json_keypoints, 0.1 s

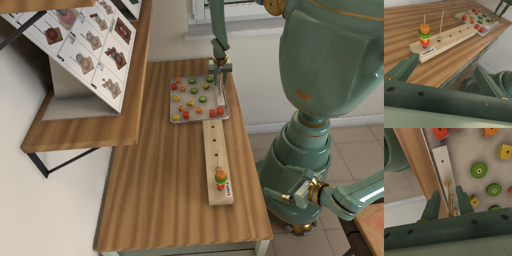R 202 -410 869, 0 0 -100, 79 -62 0, 32. L 486 162 939, 5 -89 -45, -100 -5 0, 110. Camera 986 400 1719, -41 -56 -72, -77 64 -6
{"right": {"points": [201.6, -410.0, 989.4, 181.2, -393.7, 869.4, 222.1, -425.9, 869.3]}, "left": {"points": [480.7, 268.7, 993.0, 421.5, 158.5, 938.5, 551.3, 165.4, 938.6]}}

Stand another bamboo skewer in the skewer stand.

{"right": {"points": [201.7, -410.1, 989.8, 193.9, -403.8, 869.8, 209.7, -416.2, 869.9]}, "left": {"points": [480.7, 268.8, 992.9, 421.6, 158.5, 938.5, 551.4, 165.5, 938.6]}}
